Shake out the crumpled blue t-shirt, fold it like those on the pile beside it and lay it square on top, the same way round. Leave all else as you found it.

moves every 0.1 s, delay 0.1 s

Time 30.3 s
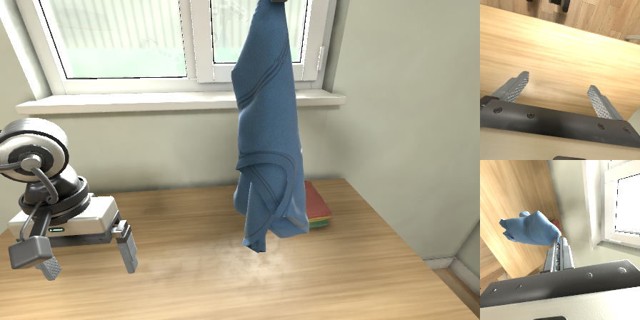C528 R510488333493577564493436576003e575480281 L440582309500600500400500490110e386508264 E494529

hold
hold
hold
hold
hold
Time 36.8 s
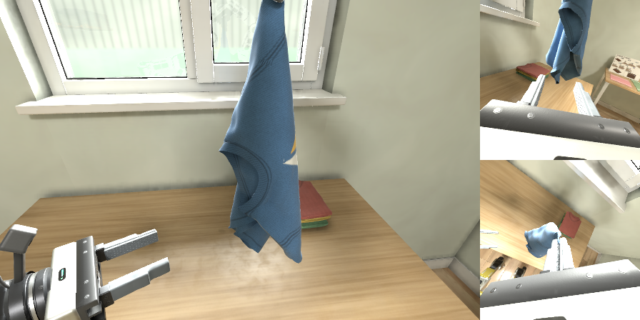C528 R510488333498582557566458563003e570478280 L469570310584505554554500416054e370547235 E494529

R500500500498512508500
R500500500498512508500
R500500499498511508500
R499500499498511508500
R500500500498512508500
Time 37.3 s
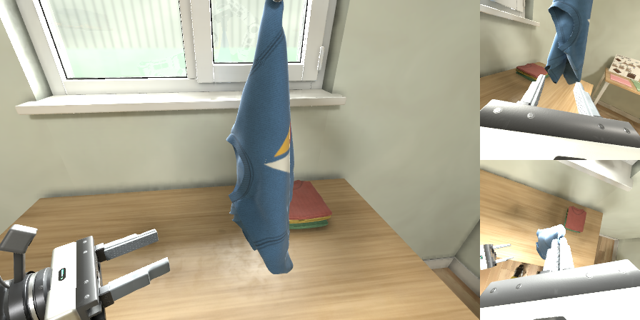C528 R510488333498584555582470549003e570478280 L469570310584505554554500416054e370547235 E494529

R500500500498512508500
R500500500498512508500
R500500500498512508500e499498497
R499500500498512509500
R499499500498512508500
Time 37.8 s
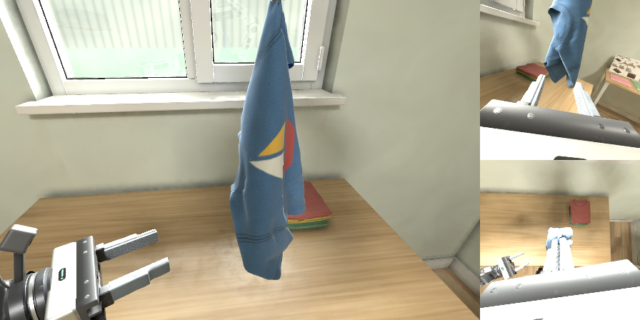C528 R510488333497586552596488526003e569477279 L469570310584505554554500416054e370547235 E494529

R500499500498511508500
R500500500498509507500
R500500500499506505500
R500500500500503502500
R500500500500501500500
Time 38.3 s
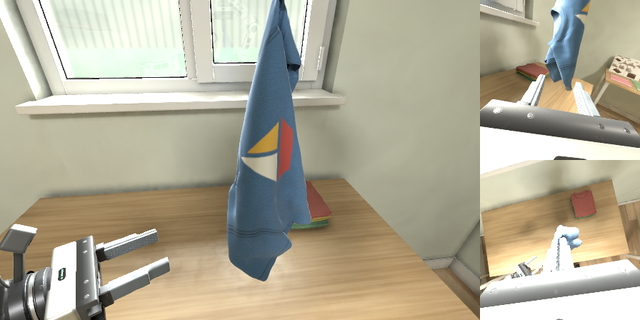C528 R510488333495587550599500510003e569477279 L469569310584505554554500416054e370547235 E494529

hold
hold
hold
hold
hold
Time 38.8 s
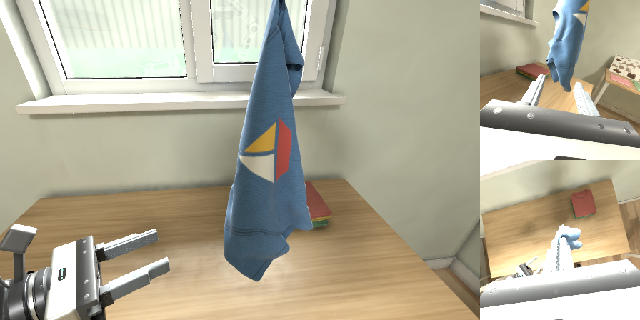C528 R510488333495587550600500510003e569477279 L469569310584505554554500416054e370547235 E494529

hold
hold
hold
hold
hold
hold
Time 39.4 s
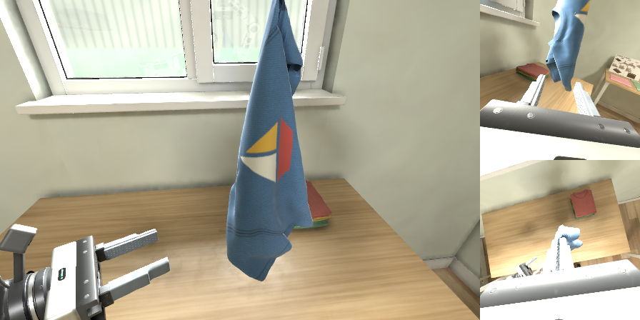C528 R510488333495587550600500510003e569477279 L469569310584505554554500416054e370547235 E494529

hold
hold
hold
hold
hold
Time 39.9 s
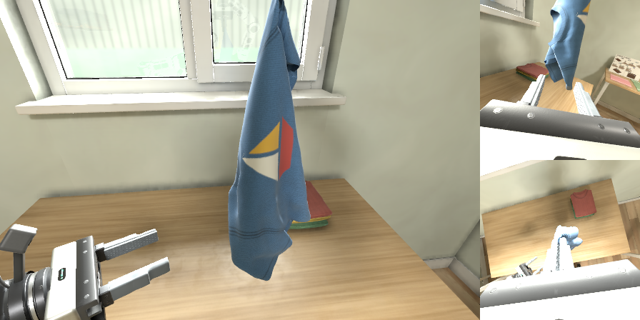C528 R510488333495587550600500510003e569477279 L469569310584505554554500416054e370547235 E494529

hold
hold
hold
hold
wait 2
L502500501498502498500
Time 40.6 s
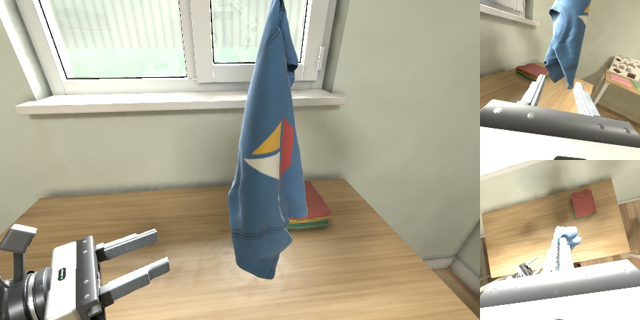C528 R510488333495587550600500510003e569477279 L469569310584505554554500416054e370547235 E494529

L505502503495505496500
L508503505492508495500
L510504506490509494500
L511504506489510493500
L511505505489511493497
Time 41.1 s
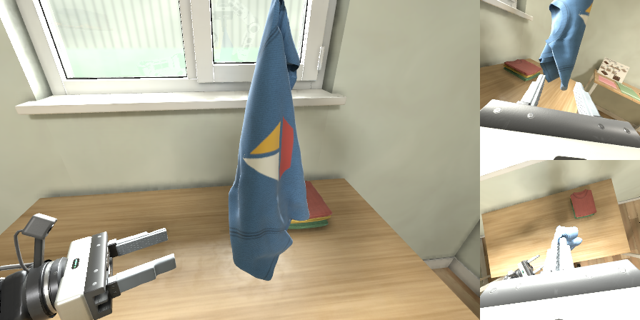C528 R510488333495587550600500510003e569477279 L473571312590503542542484411054e372546245 E494529

L510505505489511493500
L510504506489510493500
L510503506489510493500
L510503506489511493500e512497527
L510504506489511493500e513499526
